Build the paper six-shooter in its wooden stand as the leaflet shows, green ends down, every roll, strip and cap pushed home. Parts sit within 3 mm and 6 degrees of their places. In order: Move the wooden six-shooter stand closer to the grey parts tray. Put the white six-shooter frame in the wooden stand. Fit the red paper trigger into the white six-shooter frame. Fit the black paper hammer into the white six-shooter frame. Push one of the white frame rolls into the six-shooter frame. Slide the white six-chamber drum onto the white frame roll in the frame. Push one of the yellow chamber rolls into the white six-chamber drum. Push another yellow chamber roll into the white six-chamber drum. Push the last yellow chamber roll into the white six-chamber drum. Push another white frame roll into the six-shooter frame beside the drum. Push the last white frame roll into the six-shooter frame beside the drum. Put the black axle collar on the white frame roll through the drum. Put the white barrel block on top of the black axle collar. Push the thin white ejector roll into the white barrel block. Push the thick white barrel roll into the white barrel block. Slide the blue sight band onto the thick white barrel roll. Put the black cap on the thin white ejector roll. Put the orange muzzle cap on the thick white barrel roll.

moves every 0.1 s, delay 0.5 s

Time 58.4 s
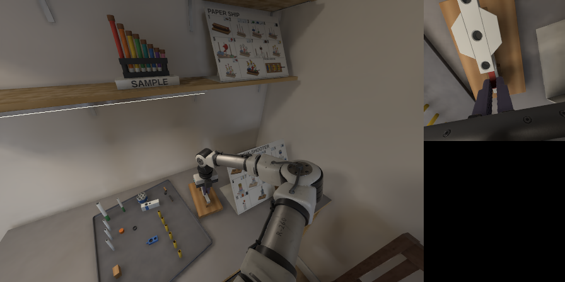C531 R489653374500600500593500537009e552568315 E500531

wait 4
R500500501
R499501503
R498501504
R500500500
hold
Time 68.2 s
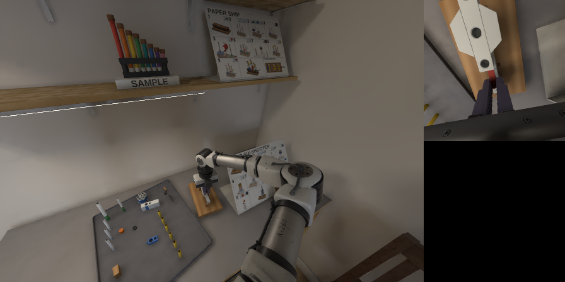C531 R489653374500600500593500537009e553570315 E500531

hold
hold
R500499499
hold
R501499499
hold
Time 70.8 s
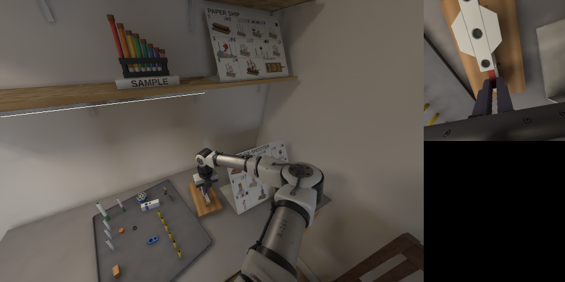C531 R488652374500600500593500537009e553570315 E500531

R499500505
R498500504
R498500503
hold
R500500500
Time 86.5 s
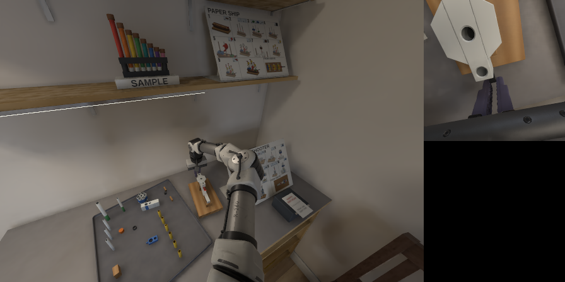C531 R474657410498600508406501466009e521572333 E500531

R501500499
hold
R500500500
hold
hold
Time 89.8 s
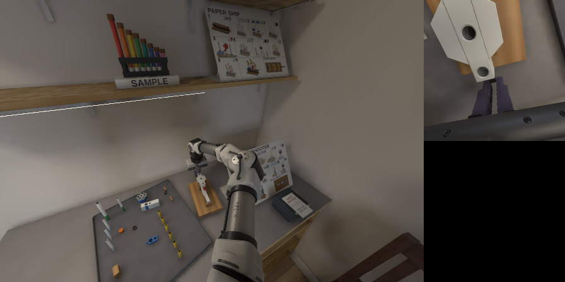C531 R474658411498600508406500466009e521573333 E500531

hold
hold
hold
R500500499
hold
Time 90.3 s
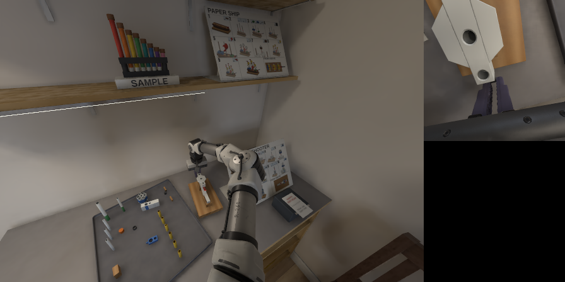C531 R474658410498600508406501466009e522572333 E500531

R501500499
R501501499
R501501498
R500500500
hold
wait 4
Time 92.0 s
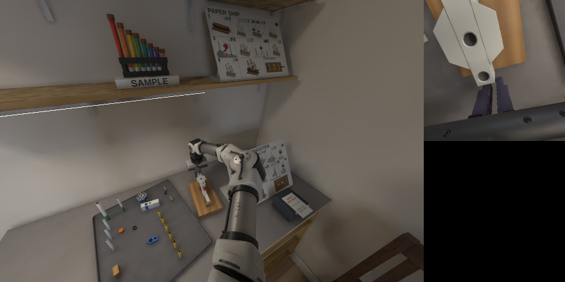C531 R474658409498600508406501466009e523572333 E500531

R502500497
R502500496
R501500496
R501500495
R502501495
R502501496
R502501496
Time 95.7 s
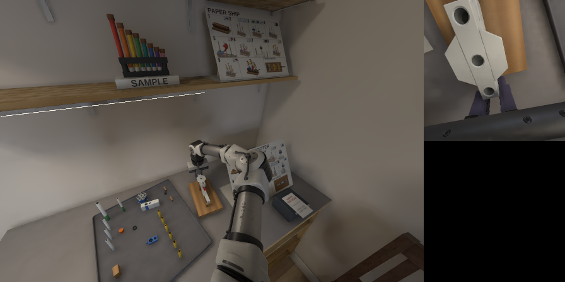C531 R476658405498600508406501466015e527571331 E500531

R472494470499488500500e501488498
R467493463499485500500e499485498
R465494460499485499500e497485498
R465495459499485499510e496489499
R465495460499484500500e494491500
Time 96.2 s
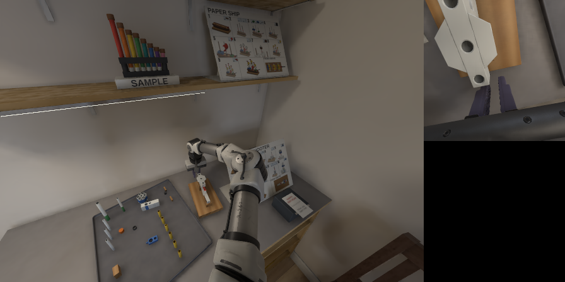C531 R472656407497600507408500462015e524571332 E500531

R465495461499484500500e490491501
R464495461499485499500e485493503
R464495461499485499500e484494503
R465495461498485499500e482495503
R465494461498485499500e480495503
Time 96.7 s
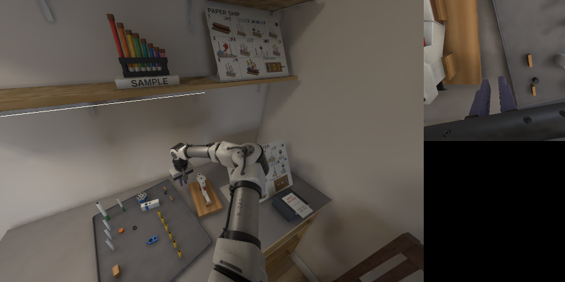C531 R454653387497600506420501439015e523564331 E500531

R465493461499484499500e478495503
R465493461499484499500e477496503
R464494461499485499500e474497503
R464494460499485499500e471497502
R466493461500485499500e471498501
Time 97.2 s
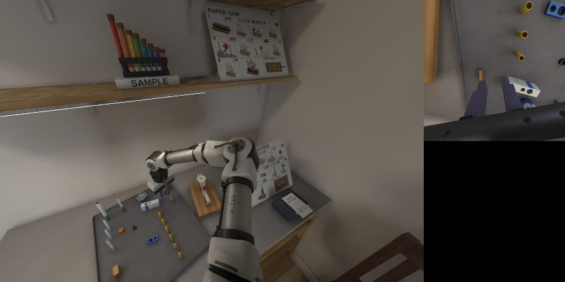C531 R435650366497600503441501419025e515560332 E500531

R467492461500485499500e471498500
R467493461499485500500e468499499
R468495461499485499500e467500498
R470496465500486499500e467501497
R473497471500489500500e472503497
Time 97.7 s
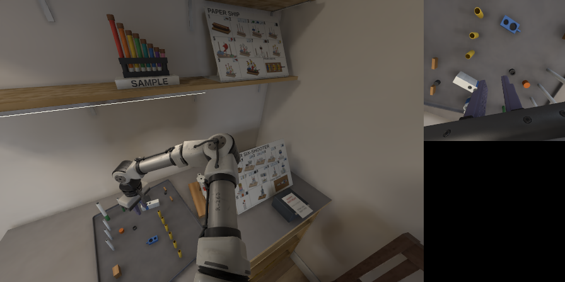C531 R415647345498600501467500405025e501558334 E500531

R482502481500493500500e480504498
R491506490500496500500e488504499
R497505496
hold
hold
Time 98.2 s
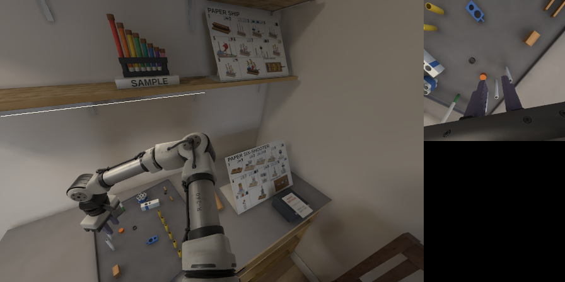C531 R398643324500600500495500400025e484558333 E500531

R502508501500500500492
R504517502
R504520502
R502520501
R501518500e497508501
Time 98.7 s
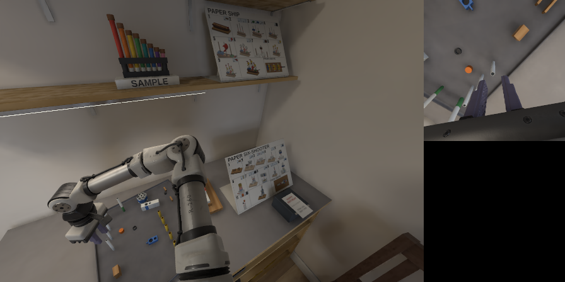C531 R393645319500600500502500400025e478559333 E500531

R501515501e496505500
R500509501
hold
hold
R500500500500500500495
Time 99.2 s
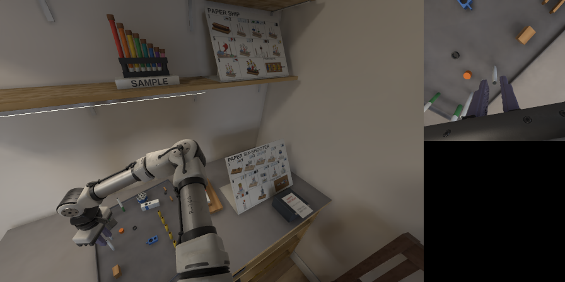C531 R394653319500600500502500400017e478564334 E500531

hold
hold
R500500500500500500505
R500500500500500500496
hold
hold
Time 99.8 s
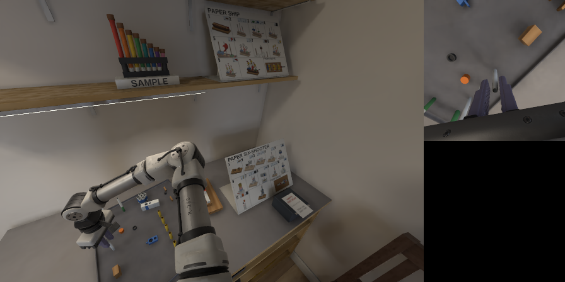C531 R394657319500600500502500400017e477565334 E500531

hold
R500485501
R501471502500500500497
R505463505500502500500e511478497
R511463510500504500500e516477497
R521470518500507500500e527480498
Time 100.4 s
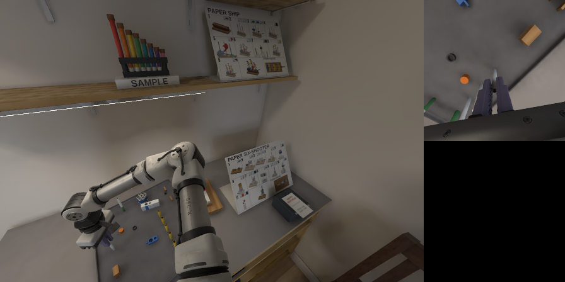C531 R394657319500600500502500400008e477565334 E500531

R532481526500509500500e537495502
R538489531500511500500e544507504
R540492533500513500500e543504501
R540493534500513499500e540497497
R541493534500513499500e538495495
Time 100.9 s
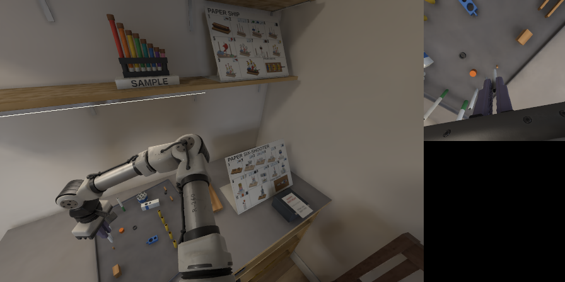C531 R396643322500600500499500400007e482558333 E500531

R541493534500513500500e537495493
R541492534500513500500e535494491
R541492533500512500500e531495490
R541492534500512500500e529496490
R540493534500513499500e527500491
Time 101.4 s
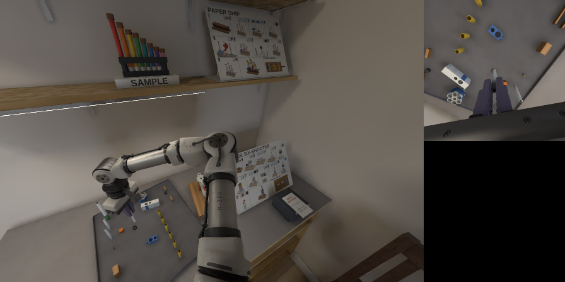C531 R416635338500600501478501402007e504556333 E500531

R540493534500513499500e527512494
R541494533500513500500e525513494
R541494533500513500500
R541493533501513499500
R540492533501512499500
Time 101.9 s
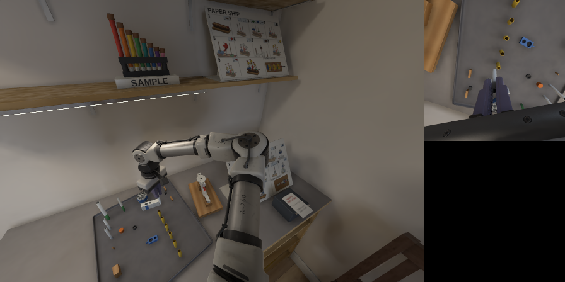C531 R439631356500600500456500410007e523554328 E500531

R540492533501512500500e512499493
R541493532500512500500e510499494
R535495527500511500500e507500496
R526499520500509500500e504502498
R515506512
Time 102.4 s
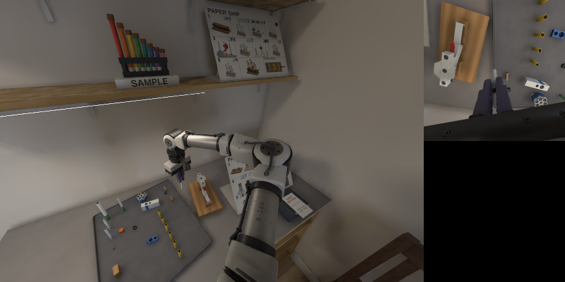C531 R461627374500600500435500424007e535558324 E500531

R506511506
R501509502501501499500
hold
hold
hold
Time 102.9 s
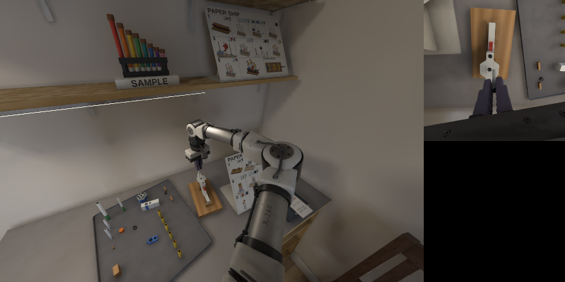C531 R480624389500600500421500439007e540558322 E500531

hold
R499502501
R498503501
R498504500
R499505500
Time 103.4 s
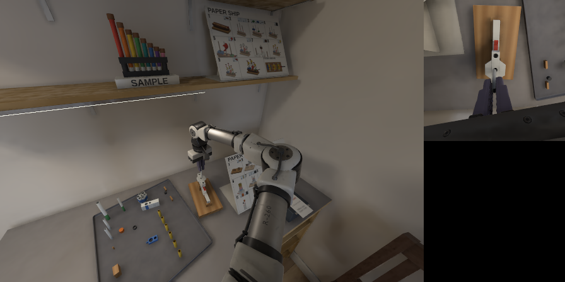C531 R482627391501600501420501441007e540560322 E500531

R500505500
R500505500
R500505500
R500505500
R500505500
R500505500
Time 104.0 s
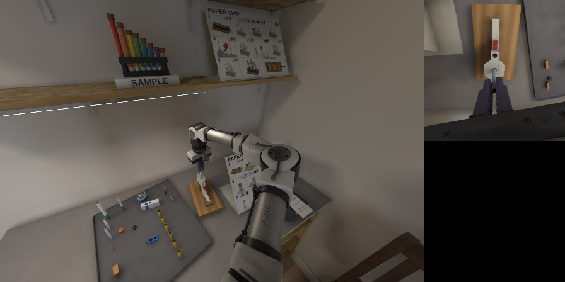C531 R481629391501600501420501440007e540561323 E500531

R500505500
R500505500
hold
hold
hold
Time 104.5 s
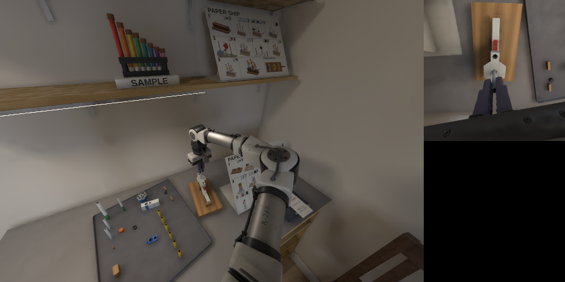C531 R482632391501600501420501440007e540562323 E500531

R500500501500500500507
hold
R500500500
hold
R500494500e499493499
R500482500
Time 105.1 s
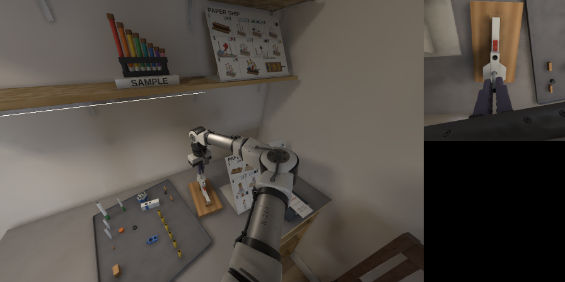C531 R482634391501600501420501440007e540563323 E500531

R497478499500499500500
R492484497
R482493496500498500540
R469502495500497500540e484501509
R459509493499496500540e477502512
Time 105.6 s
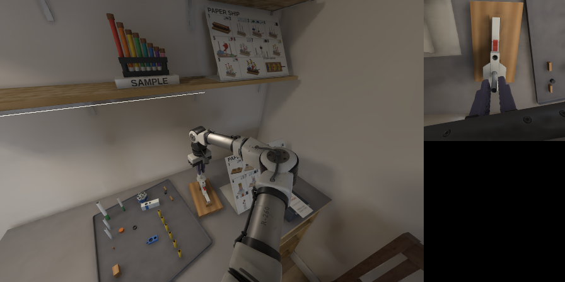C531 R482633391501600501420501440014e540562323 E500531

R453512492499495500540e472504514
R451512492500495500540e470506514
R450513491500496500536e469508513
R451514491500496501500e468511513
R452515493500495501500e467510511
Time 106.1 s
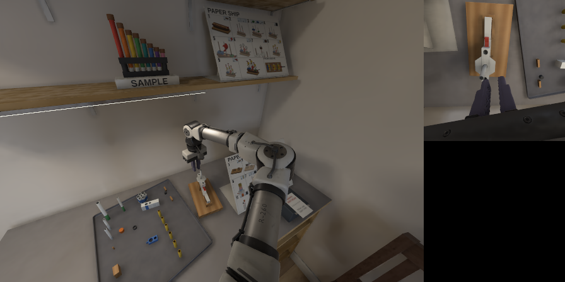C531 R474627390501600501421501438014e536560324 E500531

R452515493500495500500e464511510
R451515492500495500500e461512509
R450514492500495500500e460510506
R450513492500495500500e458511504
R450513491500495500500e457512502
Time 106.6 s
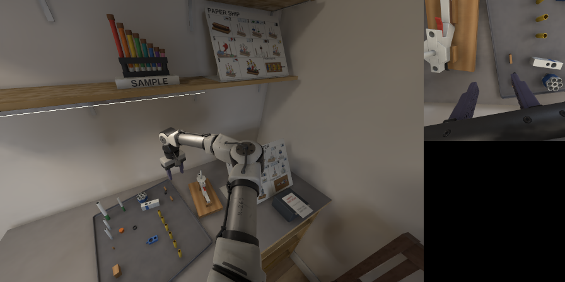C531 R447634385501600500427501432061e519563332 E500531

R451514490500495501500e458512500
R458516491501496501500
R470519494501497500500
R481521496
R490521498
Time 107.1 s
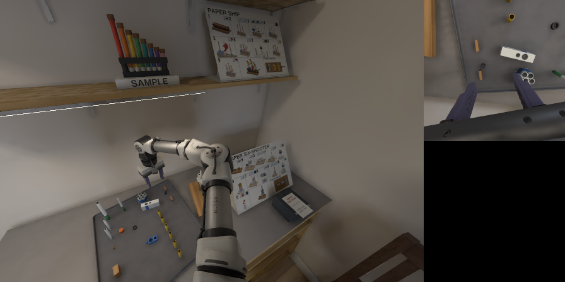C531 R421641381501600500434500425061e497569336 E500531

R497516499
R500507500
hold
R500500500
hold
